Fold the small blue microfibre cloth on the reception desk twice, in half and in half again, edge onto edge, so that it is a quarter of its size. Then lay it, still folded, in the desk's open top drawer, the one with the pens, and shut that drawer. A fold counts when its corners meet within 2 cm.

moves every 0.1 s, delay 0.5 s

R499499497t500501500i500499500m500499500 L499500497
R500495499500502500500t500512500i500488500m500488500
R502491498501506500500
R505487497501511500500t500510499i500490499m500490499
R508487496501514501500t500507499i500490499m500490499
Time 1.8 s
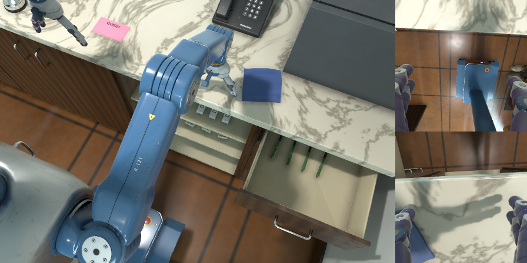C567 R511739394500600500408500539126t500425646i512574647m488574647e482635327 L397697413500600500592500461126t500575645i512426647m488426647e366598342

R511487495501516501500t500506500i500489500m500489500
R514488494501518501500t500506500i500488500m500488500
R517488494501519501500t500506500i500488500m500488500
R520488494502520501500t500507500i500488500m500488500
R521489494502520500500t500508500i500488500m500488500
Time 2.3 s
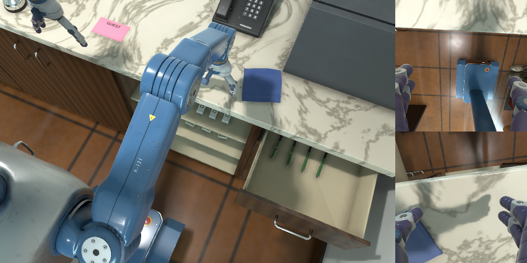C567 R512737394500600500412500547107t500437646i512561647m488561647e483633326 L397697413500600500592500461126t500575645i512426647m488426647e366598342

R522491493501519500500t500509500i500488500m500488500
R523492492501519501500t500509500i500488500m500488500
R523493491501519501500t500509500i500488500m500488500
R523495491500519501500t500509500i500488500m500488500
R522498490500519501500t500511500i500490500m500490500
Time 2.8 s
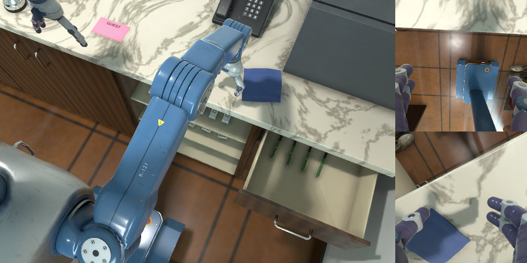C567 R521730393498600504434496575078t500448646i512542647m488542647e488632322 L397697413500600500592500461126t500575645i512426647m488426647e366598342

R521500489500519501500t500512500i500495500m500495500
R520501489500519501500t500512500i500497500m500497500
R519502488500519501500t500512500i500498500m500498500
R517504487499519501500t500508498i500492498m500492498
R514505487499519501500t500505500i500499500m500499500
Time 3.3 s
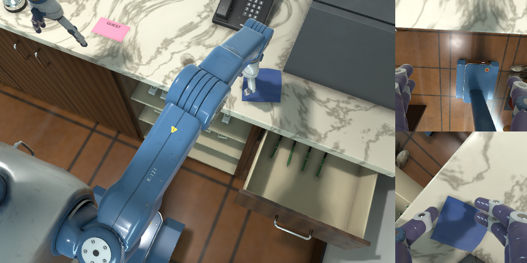C567 R534727391498600506463494593047t500461646i512525647m488525647e495633319 L397697412500600500592500461126t500575645i512426647m488426647e366598342

R511505487499520502500t500510497i500493498m500493498
R508506487499519502500t500501501i500503501m500503501
R505506487499519502500
R501507487499519502500
R498507487499519502500
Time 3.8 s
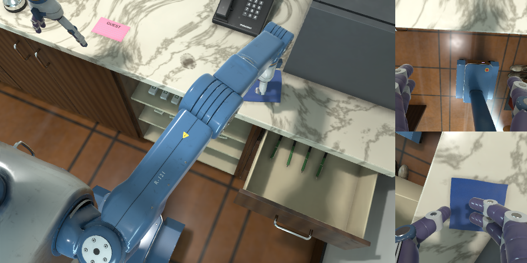C567 R546726389498600508496492600023t500478645i512518646m488518646e501638317 L397697412500600500592500461126t500575645i512426647m488426647e366598342

R495506488499521502500t500499500
R493506488498524503500
R491507488498530504500
R491508488498535505500
R491507488498541506500
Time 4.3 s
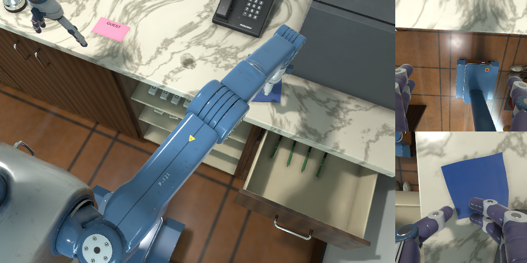C567 R553726388500599511530490595023t500480646i512519647m488519647e505642316 L397697412500600500592500461126t500575645i512426647m488426647e366598342

R491507488497545507500
R491508488497548507500
R491508488497551507500
R491508487497553507500
R490507487497553507500
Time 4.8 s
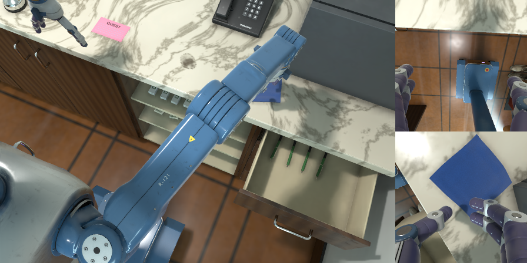C567 R554726388501599511574492567024t500479646i512520647m488520647e505641316 L397697412500600500592500461126t500575645i512426647m488426647e366598342

R490508487497552507500
R490508487497553507500
R491508486497552507500
R491508487498549506500
R490508487498546506500
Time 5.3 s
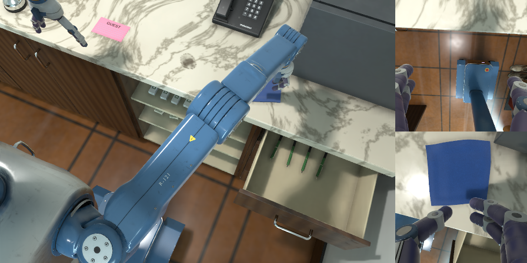C567 R554726388500599511599502484024t500479646i512520647m488520647e505643316 L397697412500600500592500461126t500575645i512426647m488426647e366598342

R490508487497540506500
R491508487497535506500
R490509487497529505500
R490508487497522504500
R490508487497515503500
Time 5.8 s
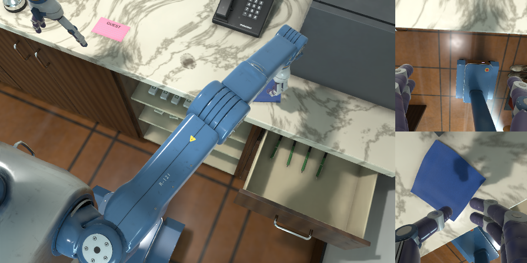C567 R554726388500599511548510413024t500479646i512520647m488520647e505642316 L397697412500600500592500461126t500575645i512426647m488426647e366598342

R490508486497509503500
hold
R491508487498501502500
hold
hold
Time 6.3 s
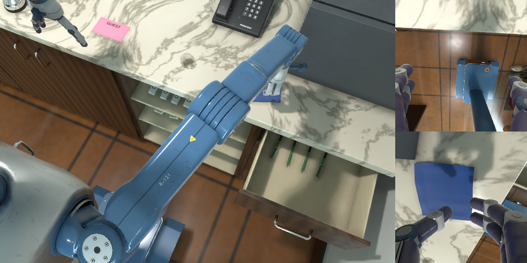C567 R554726389500599511500511401024t500479646i512520647m488520647e505642316 L397697412500600500592500461126t500575645i512426647m488426647e366598342

R489514486497500501500
R488524485495500501500
R487535485494499501500
R485543485494498501500
R486542484494499501500
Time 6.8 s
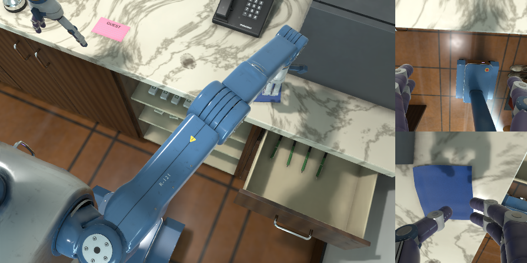C567 R554726388500599512492512401024t500479646i512520647m488520647e505642316 L397697412500600500592500461126t500575645i512426647m488426647e366598342

R488535484
R489526485
R489521485
R489516485
hold
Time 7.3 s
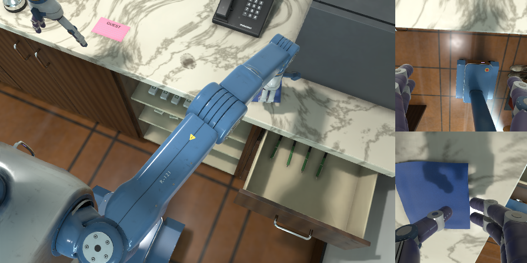C567 R552736387500600507494507400024t500479646i512520647m488520647e505647318 L397697412500600500592500461126t500575645i512426647m488426647e366598342

hold
R490512485
Rt500501500i500499500m500500501
Rt500505500i500495500m500496500
hold
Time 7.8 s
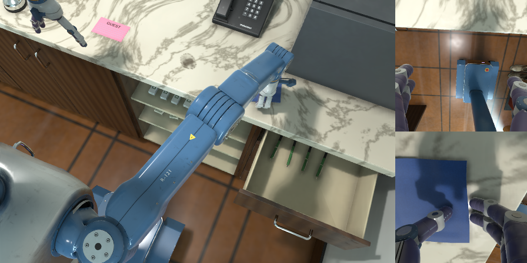C567 R552745387501600506494506400023t500479645i512520646m488519646e504653320 L396697412500600500592500461126t500575645i512426647m488426647e366598342

Rt500505500i500495500m500495500
Rt500505500i500495500m500496500
Rt500505500i500495500m500496500
Rt500505500i500495500m500496500
Rt500505500i500495500m500496500
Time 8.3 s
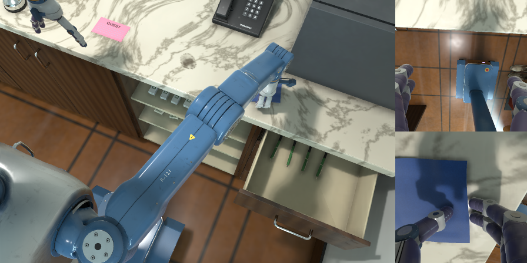C567 R552745387501600506494506400020t500481645i512517646m488519646e504653320 L396697412500600500592500461126t500575645i512426647m488426647e367598342

R489512482496500503500t500505500i500495500m500496500
Rt500505500i500495500m500496500
Rt500503500i500495500m500495500
Rt500499500i500494500m500495500
Ri500493500m500495500
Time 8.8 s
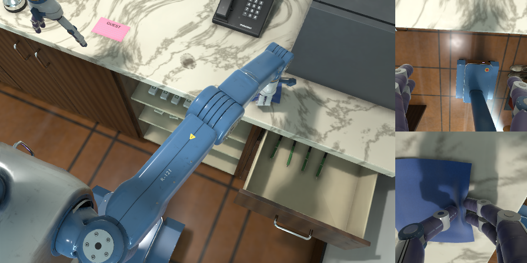C567 R552745388501600507494507400007t500488645i512510647m488512646e504653320 L396697412500600500592500461126t500575645i512426647m488426647e366598342

Ri500494499m500494500
Rm500494500 L500499499
Rt500502499i500496498m500498499
Rt500516493i500486493m500488494
Rt500528485i500477487m500479488
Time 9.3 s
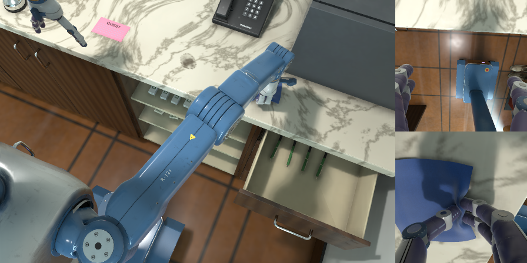C567 R552745388501600507494507400000t500489646i512506648m488508647e504654320 L396697412500600500592500461126t500575645i512426647m488426647e366598342

Rt500534478i500471482m500474484
R488510480
R487505476497502503500
R487501472499504503500
R488498470500505503500
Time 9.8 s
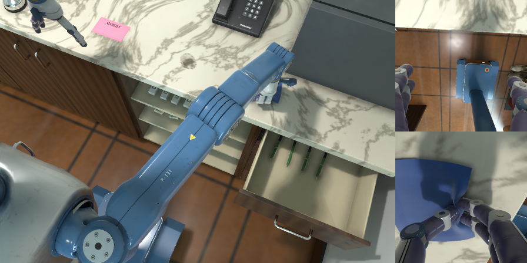C567 R552745388501600507494507400000t500488646i512503648m488505647e504654320 L396697412500600500592500461126t500575645i512426647m488426647e366598342

R488498469500506504500
R488499468499506504500
R488499469499506504500
R490497471500506504500
R491497472500506504500
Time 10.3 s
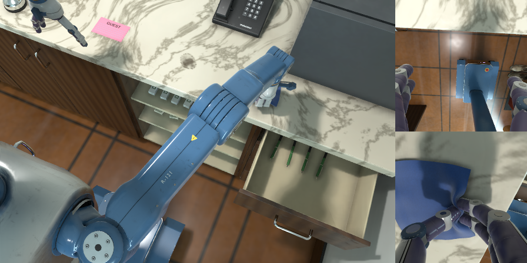C567 R550744383500600508491508401000t500490645i512502647m488504647e505648318 L397697413500600500592500461126t500575645i512426647m488426647e366598342

R491497472500505503500
R492493476499505502500
R495488483498505501500
R499484495497503501500
R503482508496502500500
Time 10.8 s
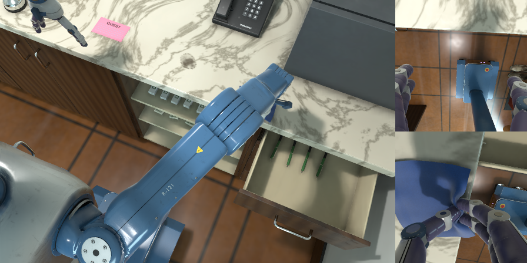C567 R544744370493599509480507402000t500490645i512502647m488504647e509636308 L397697413500600500592500461126t500575645i512426647m488426647e366598342

R504483515495501500500
R503487515496500500500
R502492509497500500500
R501496502499500500500
R500498497
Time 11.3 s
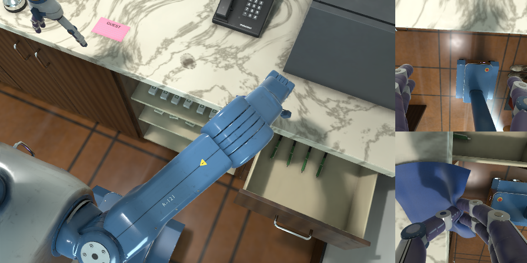C567 R542739363491599507473505404000t500490645i512502647m488504647e512630300 L397697412500600500592500461126t500575645i512426647m488426647e366598342

hold
hold
hold
hold
R500498496
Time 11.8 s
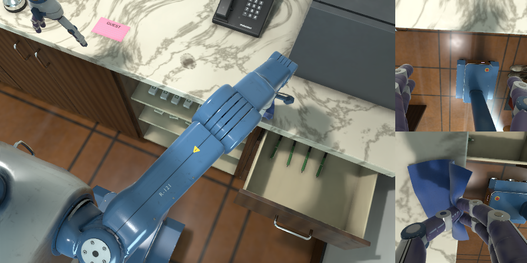C567 R543735370490599502474500404000t500490645i512502647m488504647e508632307 L397697413500600500592500461126t500575645i512426647m488426647e366598342

R500498495
hold
hold
hold
hold
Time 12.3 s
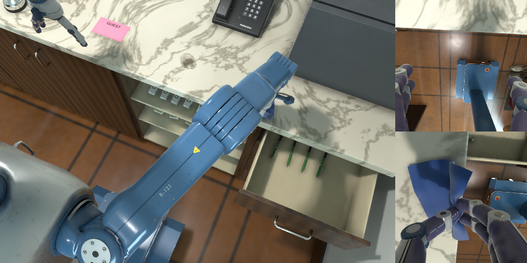C567 R543735370490599502474500404000t500490645i512502647m488504647e508632307 L397697413500600500592500461126t500575645i512426647m488426647e366598342

R500499498
R500499503497497498500
R500500509494493496500
R499501513493491494500
R496504513492490494500
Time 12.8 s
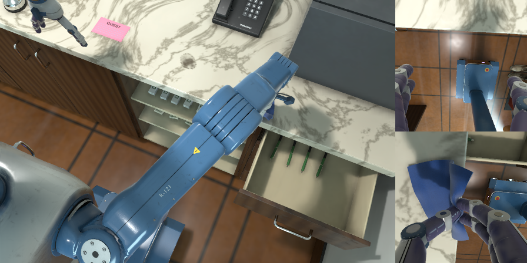C567 R543735370490599503474500404000t500490645i512502647m488504647e508632307 L397697412500600500592500461126t500575645i512426647m488426647e366598342

R495508509493493496500
R495511504495496499500
R495513500497498501500
R494514496497499502500
R492511492
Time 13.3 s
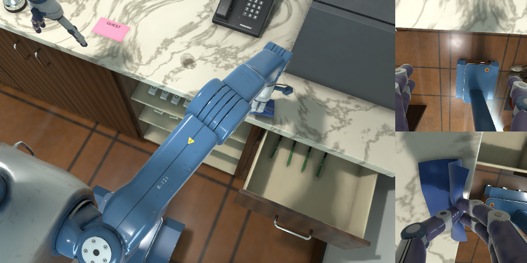C567 R544735374495600495482495402000t500490645i512502647m488504647e504637313 L397697412500600500592500461126t500575645i512426647m488426647e366598342

R492507489
hold
hold
hold
hold
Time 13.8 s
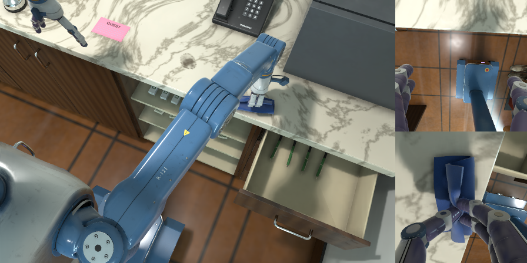C567 R544740381499599488489488401000t500490645i512502647m488504647e501648321 L397697412500600500592500461126t500575645i512426647m488426647e366598342

hold
R490508484
hold
hold
hold
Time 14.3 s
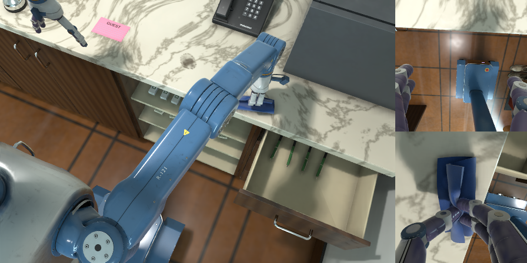C567 R544739381499599489489489401000t500490645i512502647m488504647e501649322 L397697412500600500592500461126t500575645i512426647m488426647e366598342

hold
hold
R490507485
Rt500529482i500476486m500478487
Rt500515492i500492494m500492494
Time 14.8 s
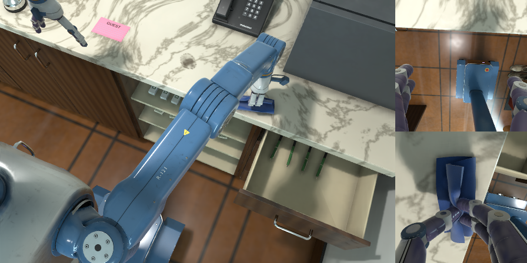C567 R544740381499599489489489401000t500490645i512502647m488504647e501648321 L397697412500600500592500461126t500575645i512426647m488426647e366598342

Rt500497499i500510499m500509499
Rt500490500i500517499m500515500
Rt500487501i500517500m500515501
R491507485t500491501
Ri500504500m500503500
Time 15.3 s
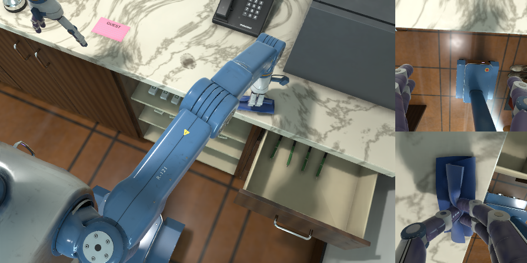C567 R544740381499599489489489401000t500490645i512502647m488504647e501648321 L397697412500600500592500461126t500575645i512426647m488426647e366598342

Rt500500501
R491502486t500501500i500499500m500499500
R491494487
R492489487497498502500
R493489487498494503500
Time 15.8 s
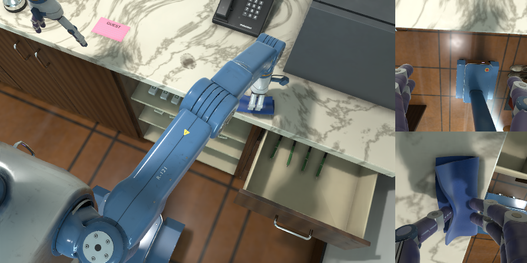C567 R544740381499599489489489401024t500479645i512520646m488520647e501648321 L397697413500600500592500461126t500575645i512426647m488426647e366598342

R494494486499489503500
R495500485500484504500
R496504485500481505500
R496505486500481505500
R497505486501481504500
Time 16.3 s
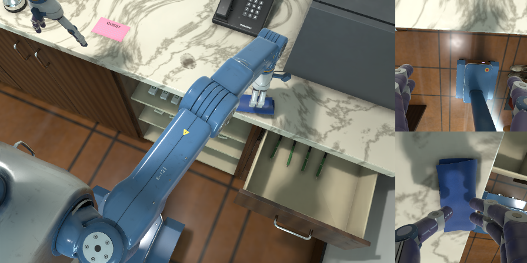C567 R545735381499599489490489401023t500480645i512519646m488519647e501646321 L397697413500600500592500461126t500575645i512426647m488426647e366598342

R497505486501481504500
R497505486501481505500
R496505486501481505500
R497505486501481504500
R497505486501481504500
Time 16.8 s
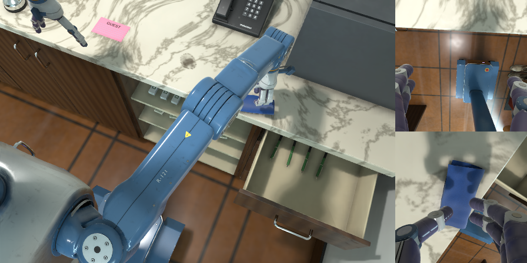C567 R547731381498600493518493402022t500480645i512519646m488519647e502643319 L397697412500600500592500461126t500575645i512426647m488426647e366598342

R497505487501480504500
R496505487502480503500
R496505487502481502500
R497504487502481502500
R498504487503481502500
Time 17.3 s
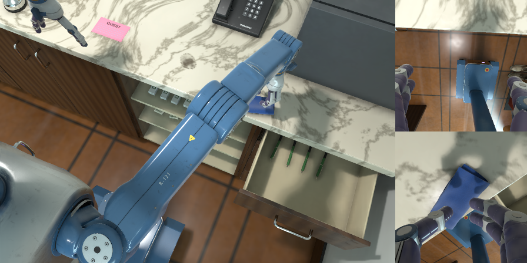C567 R549731380495600498553501415022t500480645i512519646m488519647e505643317 L397697412500600500592500461126t500575645i512426647m488426647e366598342

R497504487503481502500
R497504488503481502500
R498503489503481502500
R498504488503482502500
R497504488502482502500
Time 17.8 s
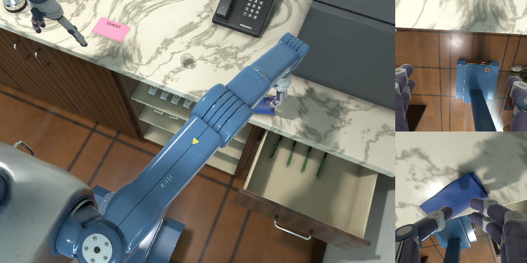C567 R552730380493600502580507440022t500480645i512519646m488519647e507643315 L396697412500600500592500461126t500575645i512426647m488426647e366598342

R496504488502484502500
R495504488501487502500
R494505488500493501500
R492505489
hold
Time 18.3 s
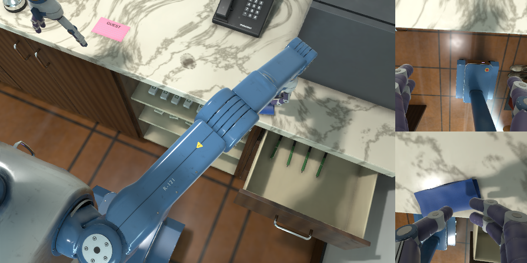C567 R555730379490599507594511468022t500480645i512519646m488519647e509643312 L397697412500600500592500461126t500575645i512426647m488426647e366598342

hold
hold
hold
hold
R491505490498500502500
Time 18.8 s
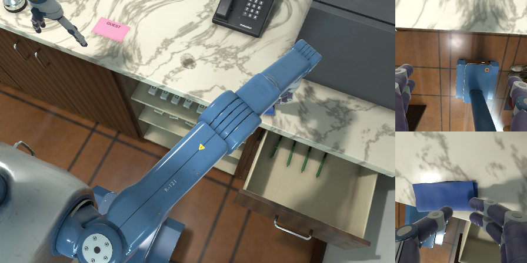C567 R556730379489599509598512487022t500480645i512519646m488519647e510644311 L397697412500600500592500461126t500575645i512426647m488426647e366598342

hold
hold
hold
R494514488t500497500i500503500m500503500
R496523487
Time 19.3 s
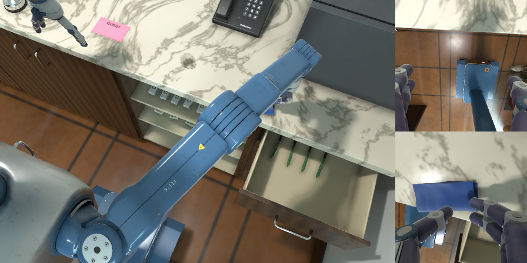C567 R556730379489599509598512487022t500480645i512519646m488519647e510644311 L397697412500600500592500461126t500575645i512426647m488426647e366598342

R497531487499499502500
R498533487m500501500
R496529487499499501500
R493520488
R491514489
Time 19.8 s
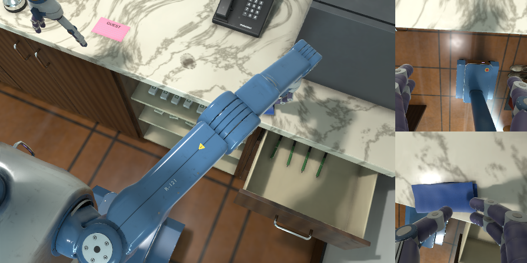C567 R557732379488599509598513487025t500479645i512521646m488520647e510645312 L396697412500600500592500461126t500575645i512426647m488426647e366598342

R489512488
R489508487
hold
hold
Rt500504500i500496500m500497501
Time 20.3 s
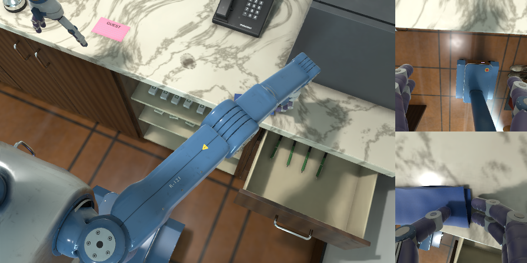C567 R559743379487599509598513489028t500477645i512522646m488522647e512657314 L397697413500600500592500461126t500575645i512426647m488426647e366598342

R489506487m500497501
Rt500504500i500496500m500497501
Rt500505500i500496500m500496500
Ri500496500
Rt500505500i500496500m500496500
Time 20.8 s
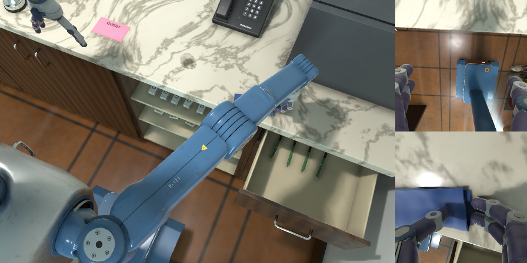C567 R559745379488599509599513489028t500477645i512522646m488521646e511659315 L396697412500600500592500461126t500575645i512426647m488426647e366598342

Rt500505500i500495500m500497501
Rt500505500m500497501
Rt500505500i500495500m500497501
Rt500506500i500495500m500496500
Rt500506500i500495500m500495500
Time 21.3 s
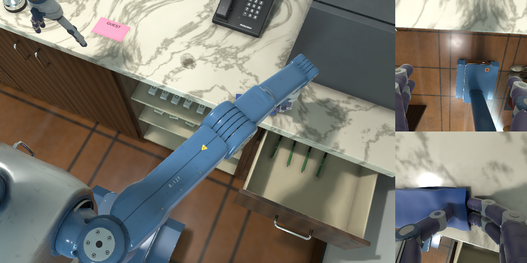C567 R559745379488599509599513489017t500483645i512516646m488516646e511660315 L396697412500600500592500461126t500575645i512426647m488426647e366598342

Rt500501499i500495500m500495500
Ri500494500m500495500
Ri500493499m500494500
Ri500493499m500494500
Rt500501500i500492499m500494500
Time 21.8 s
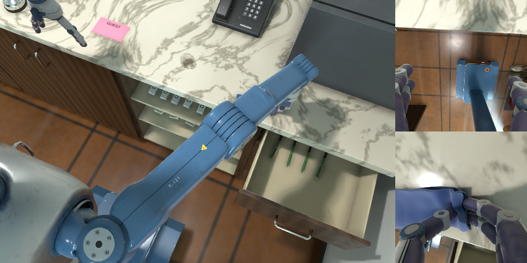C567 R559745379488599509598513489007t500487646i512511647m488512647e511660315 L396697412500600500592500461126t500575645i512426647m488426647e366598342

Rm500494500
Rt500508497i500492496m500494497
Rt500522490i500483491m500484492
Rt500533481i500474484m500476485
Rt500535479i500473483m500474484
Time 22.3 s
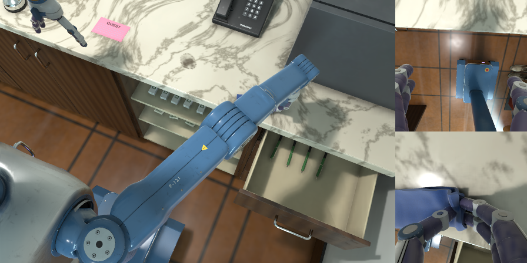C567 R559745379488599509598513489004t500486646i512507648m488507647e511660315 L396697412500600500592500461126t500575645i512426647m488426647e366598342

R487502486498501499500t500533479i500473483
R487492489499501496500
R484482493499501492500
R480477495498501489500
R478480495498501488500
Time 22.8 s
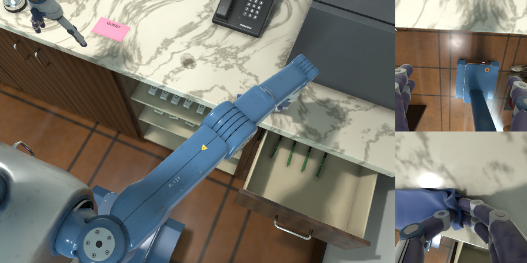C567 R559745379488599509598513489000t500488645i512503647m488503647e511660315 L396697412500600500592500461126t500575645i512426647m488426647e366598342

R478486495498501489500t500531480
R485493496498500493500
hold
R500499497
hold
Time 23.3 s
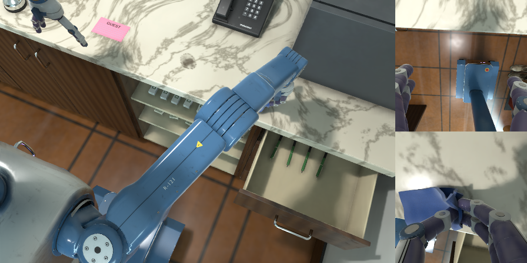C567 R555736380502599510599499488000t500489645i512503647m488503646e509643313 L397697412500600500592500461126t500575645i512426647m488426647e366598342

hold
R492499497500502497500
R485500498499503494500
R480500499498504491500
R478502499498504491500
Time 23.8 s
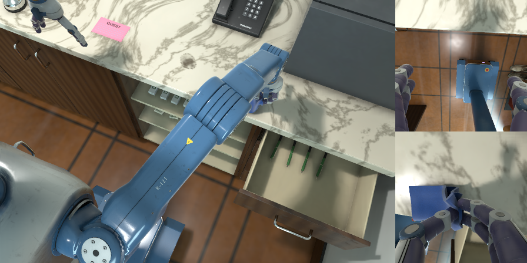C567 R551734380510599508599491488000t500489645i512503647m488503646e504634312 L397697413500600500592500461126t500575645i512426647m488426647e366598342

R480504500499503492500
R484507500499502494500
R488509499500501496500
R490509498500500497500
R494505498
